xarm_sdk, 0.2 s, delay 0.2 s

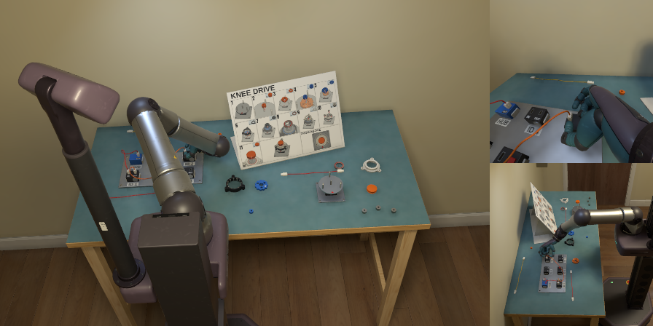R 609 82 45, 3 70 -71, 100 -4 1, 16, tips 17 26 107, 17 69 107, 6 44 74, -10 40 66, -21 38 59. Base. Camera -791 -227 1429, 69 4 -72, -1 -100 -7
arm.set_servo_cartesian([608.6, 81.7, 44.6, 179.4, -44.4, 88.2])
arm.set_gripper_position(137)
arm.move_thumb(17.3, 25.6, 106.6)
arm.move_index(17.0, 68.7, 107.5)
arm.move_middle(6.3, 43.6, 73.8)
arm.move_ring(-9.9, 39.9, 65.8)
arm.move_little(-21.2, 38.5, 59.0)
base.move(0.0, 0.0, 0.0)

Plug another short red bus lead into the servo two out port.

arm.set_servo_cartesian([611.2, 54.1, 72.6, 179.4, -44.4, 88.2])
arm.set_gripper_position(139)
arm.move_thumb(17.3, 25.7, 106.6)
arm.move_index(16.8, 68.6, 107.4)
arm.move_middle(6.3, 43.6, 73.9)
arm.move_ring(-9.9, 39.8, 65.8)
arm.move_little(-20.5, 38.6, 58.7)
base.move(-0.1, -0.1, 0.0)
